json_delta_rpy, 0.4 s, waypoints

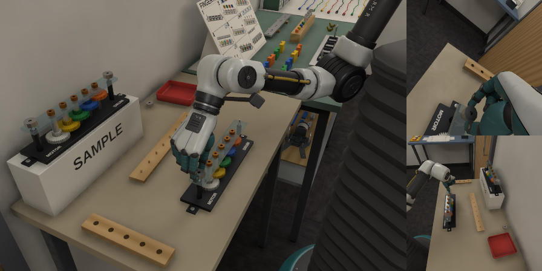R 507 -206 91, 0 -1 -100, 87 50 -1, 10, tips 11 28 125, 19 62 126, 6 45 69, -10 41 62, -22 41 56. Base. Camera 765 300 608, -38 -71 -59, -88 47 0

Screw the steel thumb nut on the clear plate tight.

{"arm": {"position": {"x": 0.4, "y": -0.7, "z": 1.2}, "rotation": {"roll": -0.4, "pitch": -0.6, "yaw": -0.1}, "grip": 0.17, "thumb": {"thumb_x": 3.4, "thumb_y": -5.6, "thumb_z": -0.2}, "index": {"index_x": -4.1, "index_y": 5.4, "index_z": -0.1}, "middle": {"middle_x": 0.0, "middle_y": -0.1, "middle_z": -0.4}, "ring": {"ring_x": 0.0, "ring_y": 0.0, "ring_z": -0.3}, "little": {"little_x": 0.3, "little_y": 0.0, "little_z": -0.4}}, "base": {"forward": -0.1, "left": -0.5, "turn_left": 0.0}}
